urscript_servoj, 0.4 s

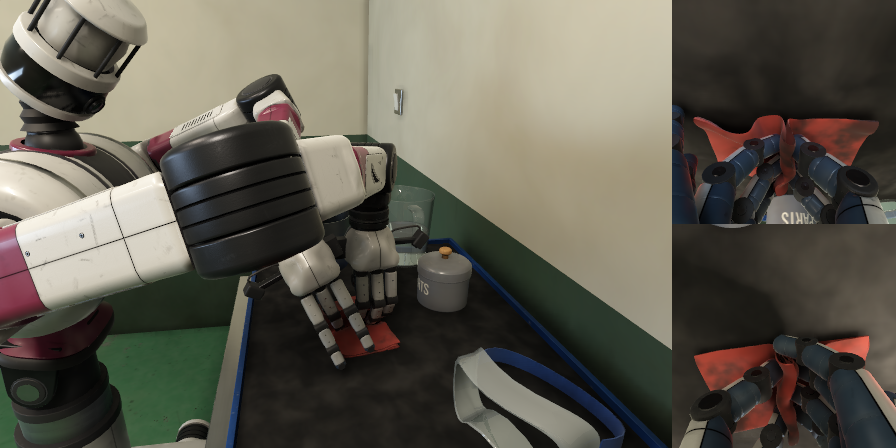R joints 123 22 73 94 109 82 -33, 557 -71 981, 0 -3 -100, 19 -98 3, 2, tips 0 -9 144, 23 1 145, 0 11 147, -23 4 147. L joints 127 -2 76 99 93 81 -160, 502 -86 981, 36 9 -93, -19 98 2, 1, tips 0 11 146, 23 -88 141, 0 -7 147, -23 -84 143. Torso joints 159. Camera 441 -644 1341, 11 93 -34, 99 -12 -1
servoj([2.1547, 0.3861, 1.2745, 1.6414, 1.9090, 1.4350, -0.5822]) # right
rq_move(250) # right
set_thumb([0.000, -0.009, 0.144]) # right
set_index([0.023, 0.001, 0.145]) # right
set_middle([0.000, 0.011, 0.147]) # right
set_ring([-0.023, 0.004, 0.147]) # right
servoj([2.2187, -0.0358, 1.3262, 1.7307, 1.6251, 1.4054, -2.7942]) # left
rq_move(253) # left
set_thumb([0.000, 0.011, 0.146]) # left
set_index([0.023, -0.088, 0.141]) # left
set_middle([0.000, -0.007, 0.147]) # left
set_ring([-0.023, -0.084, 0.143]) # left
set_torso([0.159])

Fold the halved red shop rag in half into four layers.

servoj([2.1687, 0.3902, 1.2799, 1.6383, 1.9189, 1.4510, -0.5884]) # right
rq_move(255) # right
set_thumb([0.000, -0.001, 0.142]) # right
set_index([0.023, 0.001, 0.144]) # right
set_middle([0.000, 0.005, 0.145]) # right
set_ring([-0.023, 0.001, 0.145]) # right
servoj([2.2304, -0.0260, 1.3422, 1.7321, 1.6311, 1.4046, -2.7967]) # left
rq_move(255) # left
set_thumb([0.000, 0.004, 0.143]) # left
set_index([0.023, -0.093, 0.137]) # left
set_middle([0.000, 0.001, 0.144]) # left
set_ring([-0.023, -0.088, 0.140]) # left
